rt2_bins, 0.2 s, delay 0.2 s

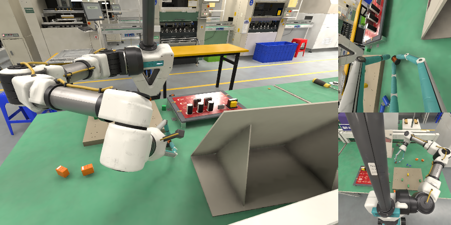R 552 -46 2, -64 46 -61, 50 -36 -79, 21, tips 0 -22 199, 14 5 202, -14 5 202. Base. Camera 982 -176 398, -81 26 -53, 30 95 0

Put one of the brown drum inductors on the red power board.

0 121 127 140 118 89 147 246 128 128 128 128 128 128 128 128 128 128 128 128
